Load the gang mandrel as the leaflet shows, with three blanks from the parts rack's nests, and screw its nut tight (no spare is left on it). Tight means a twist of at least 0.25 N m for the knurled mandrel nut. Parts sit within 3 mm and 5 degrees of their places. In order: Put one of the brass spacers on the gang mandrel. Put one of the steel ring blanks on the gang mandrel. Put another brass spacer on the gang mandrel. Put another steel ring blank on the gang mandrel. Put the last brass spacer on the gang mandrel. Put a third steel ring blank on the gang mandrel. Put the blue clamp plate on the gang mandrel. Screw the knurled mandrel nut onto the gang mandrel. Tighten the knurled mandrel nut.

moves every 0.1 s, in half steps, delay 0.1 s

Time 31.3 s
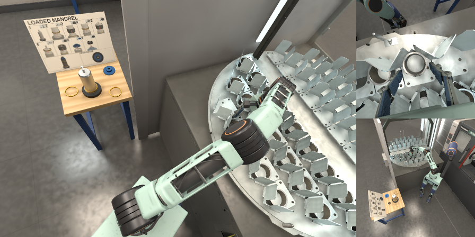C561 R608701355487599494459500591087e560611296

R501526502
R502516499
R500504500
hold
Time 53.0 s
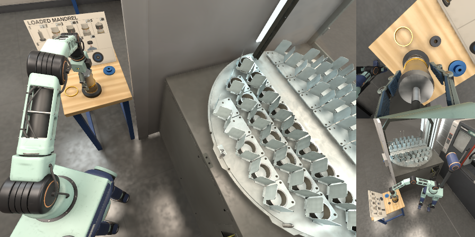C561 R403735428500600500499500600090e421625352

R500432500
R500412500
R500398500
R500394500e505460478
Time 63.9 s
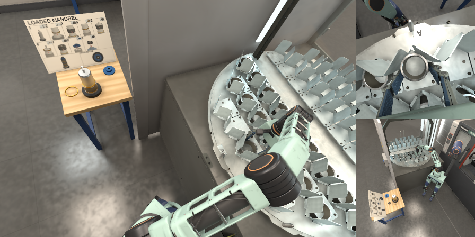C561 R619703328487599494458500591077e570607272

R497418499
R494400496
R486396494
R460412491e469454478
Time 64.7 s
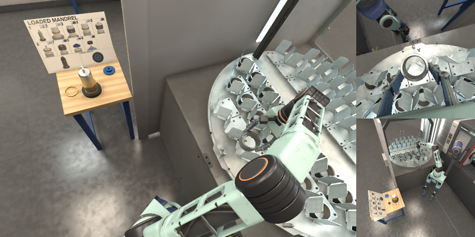C561 R603674325488599495458500591077e556589265

R454498492
R478498495
R493498499
hold
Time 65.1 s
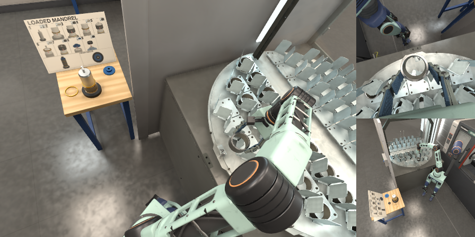C561 R594675323488599494458500591077e549583262

hold
B501500500
B505501503
B513502509
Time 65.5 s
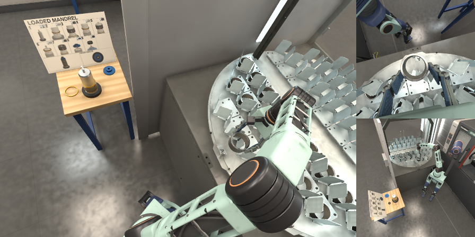C561 R593675323487599494458500591077e549583262

B523504515
B532506521
B540509526
B547510531
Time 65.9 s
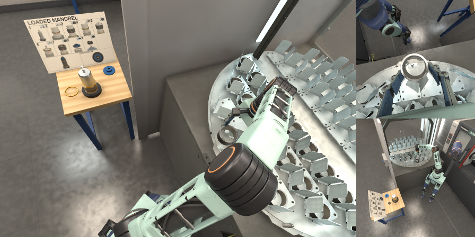C561 R579675332488599494454500589077e540583267

B554511536
B559512539
B563514541
B565515543
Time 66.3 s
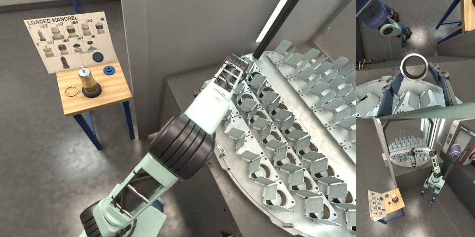C561 R545675350489599492444500583077e515583280

B567515545
B567514545
B566514544
B563514542
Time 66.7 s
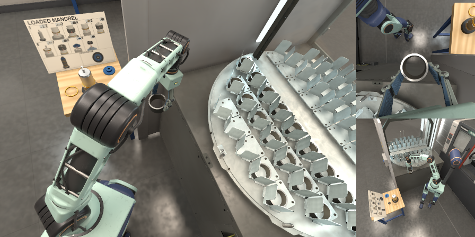C561 R502675366490599491433500575077e481583293

B560514540
B555512537
B549510533
B543509528
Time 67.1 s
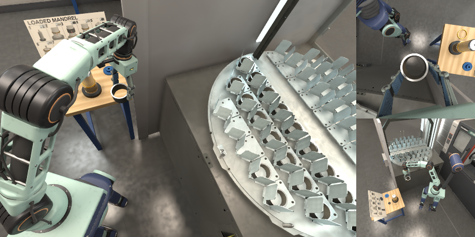C561 R462675375491599490425500566077e450583300

B535507523
B526505517
B517503511
B508501505
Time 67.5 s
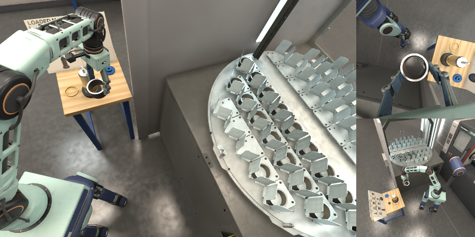C561 R440675378492599489421500561077e430583302

hold
hold
hold
hold
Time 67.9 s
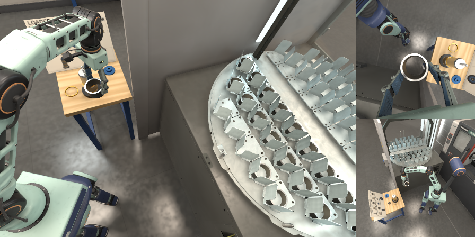C561 R439675378492599489421500561077e428583303

R492498510500506500500
R485498524500514502500
R475498539498524504500
R467500549498532504500
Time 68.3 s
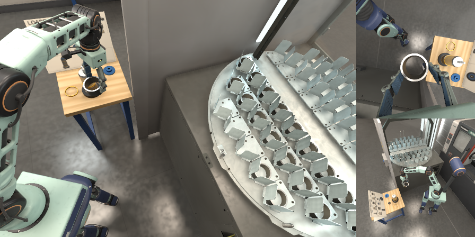C561 R437675381490599490425499567077e428584304

R461500557498534504500
R461500559498536504500
R461502561498538504500
R461506563500538504500
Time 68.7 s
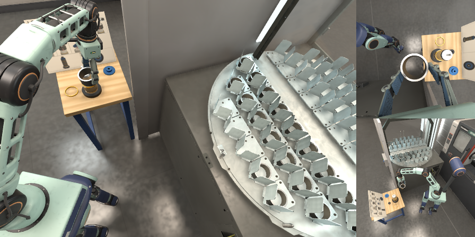C561 R429675394484598491446499584077e427590313

R461508561500538504500
R459508561500538504500
R461512561500536504500
R461514559500536504500
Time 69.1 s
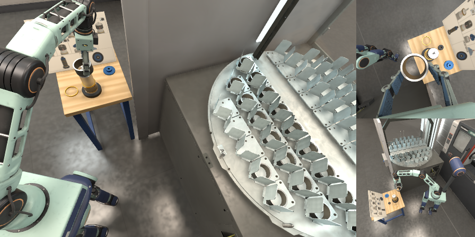C561 R420677407480598496472499596077e424598323

R461520559498538504500e489542538
R461528559498538504500
R463544557500534504500
R469554551500530502500
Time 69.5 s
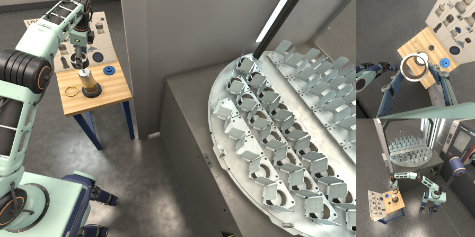C561 R411683420476597500500500600077e421607332

R481548532502520502500
R492536514502508502500
R500516502
R500506500
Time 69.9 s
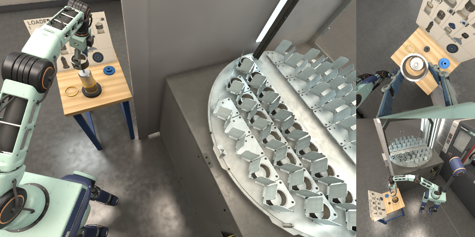C561 R407693426475597504512500599077e418614337

R500500498500500500500
hold
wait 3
R500496500
R500500500
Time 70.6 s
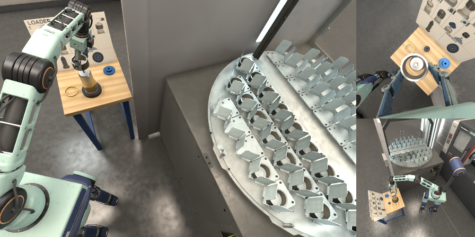C561 R407694426476597504512499599077e418614337

R500516502502500502500
R498536504502500504500
R500554502
R500560500502502502500
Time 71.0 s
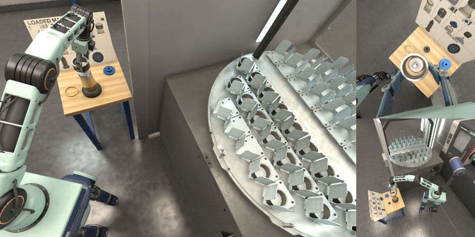C561 R407700427474596504512499599077e419616338

R500548500502502500500
R500532498
R500526498
R500532500
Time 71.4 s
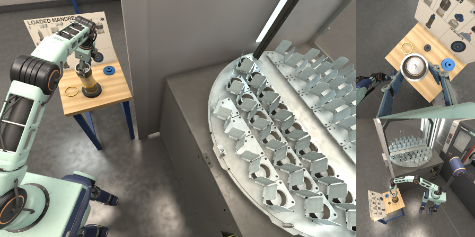C561 R407710427474596505513498599077e420619339

R500548500
R500564498e512530510
R502562498
R502554498
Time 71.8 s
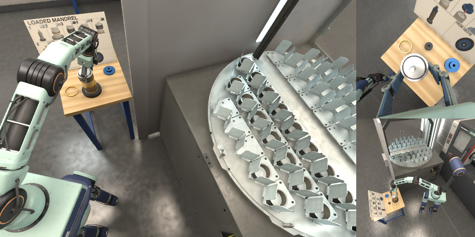C561 R407722427474597505513498599077e420624341

R502538498
R502524498
R502508498
hold
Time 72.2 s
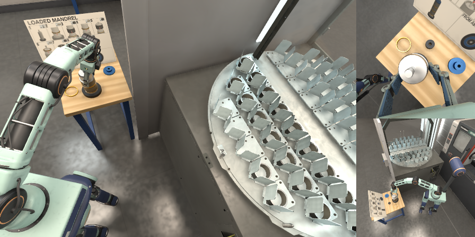C561 R407730427474596505513498599077e421628343

R502500500
hold
hold
R500498500
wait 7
R500498500500500500510
R500500500
hold
hold
hold
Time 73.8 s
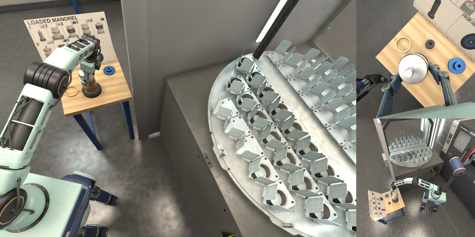C561 R407730427474596505513498599077e421629343

hold
hold
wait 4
R502500498
hold
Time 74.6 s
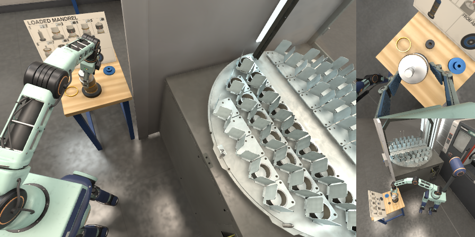C561 R407730427474596505513498599088e421629343

hold
hold
R500482500
R502460500
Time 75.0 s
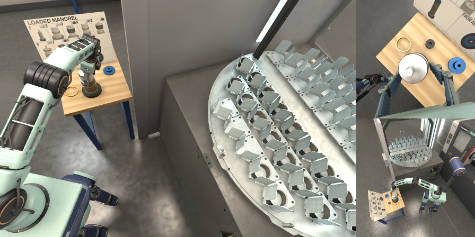C561 R407729427474596505513498599088e421628343

R502432502
R500410502
R494396500500500498500
R482396498498500496503
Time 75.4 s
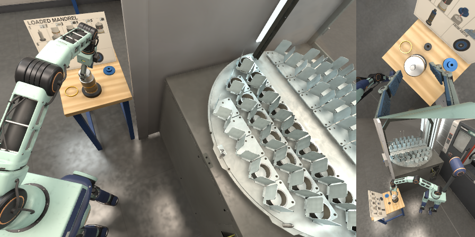C561 R407713427474596506513498599088e421622340

R454414491496500490500
R428444484494502484500
R408486480494502478500e428472494
R406526478493502476500e426494502
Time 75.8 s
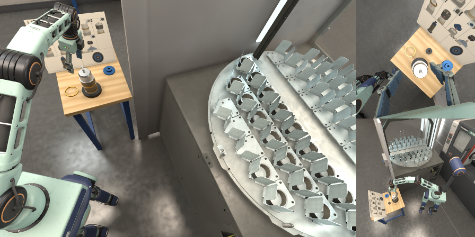C561 R396697425483598504514499599091e412611337

R416560480494502480500
R432580486496502484500
R452596489496502488500
R470602493498502492500
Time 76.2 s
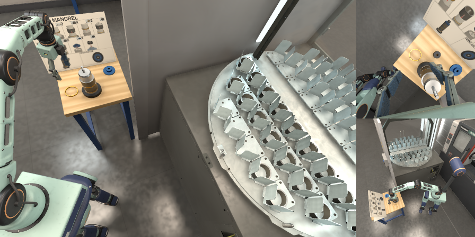C561 R379711421497600500516500599091e397613338

R484608496
R494608498
R500604498e502554522
R500596498e502554520
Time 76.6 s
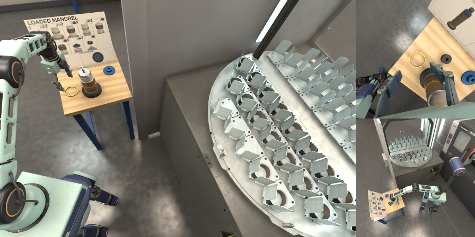C561 R376735420500600499516501599091e391624343

R500570498e500540514
R500544500e500526508
R500522502e500514504
R500510500e500506504
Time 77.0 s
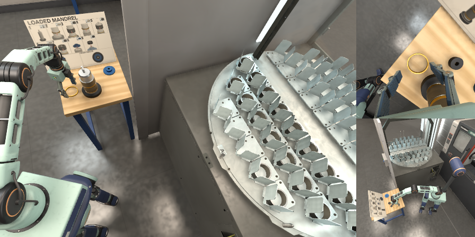C561 R376748420500600500516500599091e391634347

hold
hold
hold
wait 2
R496506506500500498500
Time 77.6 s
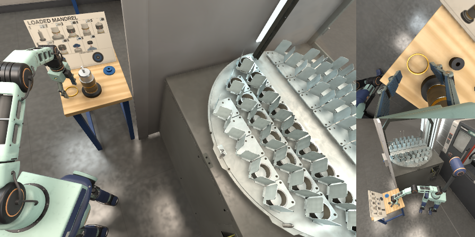C561 R376749420500600500516500599091e392634347

R492512514
R492516514
R494516510
R496516506
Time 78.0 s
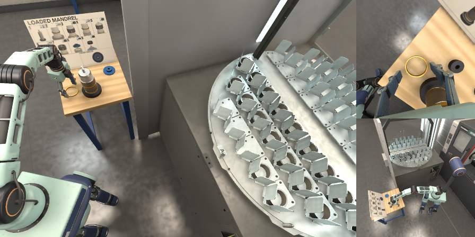C561 R374751422501600500516500599091e390639348

R498516502
R500510500
hold
hold
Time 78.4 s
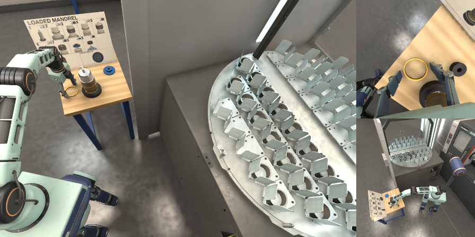C561 R374754423501600500516500599091e389642348

hold
R500500500500500500474
hold
hold
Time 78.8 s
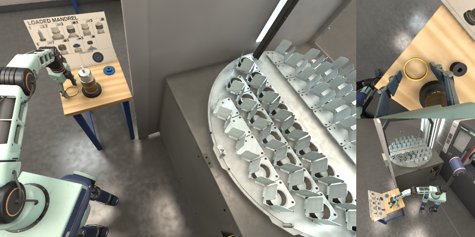C561 R374754423501600500516500599086e389641348

hold
hold
hold
R500490502
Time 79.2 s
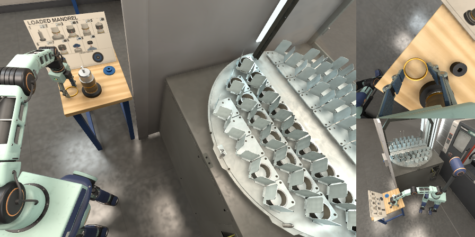C561 R374754423501600500516500599074e389642348

R500472502
R500446500
R500420500500498500500
R500400500
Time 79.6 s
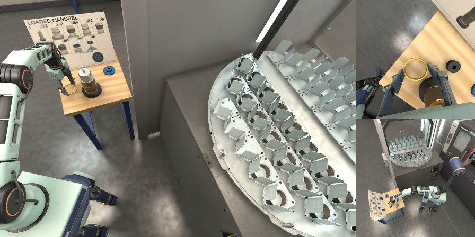C561 R374746423500600500516500599074e390637347

R500392500498498500500
R500388500498496500500e510446480
R500386502
R510390502500498500500
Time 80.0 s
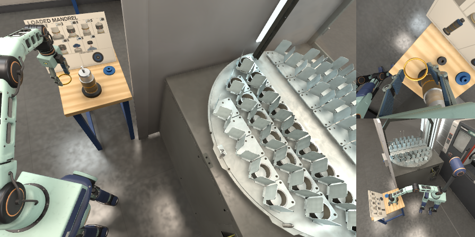C561 R374722423501600500514500599074e391624343

R522396504
R546410509498498500500
R574428514498498500500
R592458514
